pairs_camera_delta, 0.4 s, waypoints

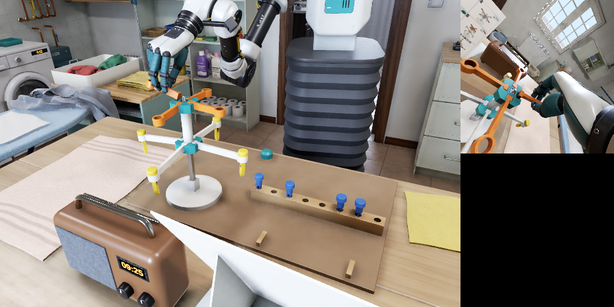R -152 -158 808, -24 90 35, -48 20 -85, 3, tips 14 39 124, 23 56 126, 6 57 125, -10 43 56, -22 41 51. Base. Camera 553, -4 -87 -49

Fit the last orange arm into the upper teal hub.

position x=+1 y=+4 z=+0 rotation rx=-1.5 ry=+1.6 rz=-2.7 grip=-3 thumb thumb_x=+1 thumb_y=+14 thumb_z=-5 index index_x=-1 index_y=-8 index_z=-3 middle middle_x=+1 middle_y=-5 middle_z=-3 ring ring_x=+0 ring_y=+0 ring_z=+0 little little_x=+0 little_y=+0 little_z=+0 | base forward=+0 left=+0 turn_left=+0.0
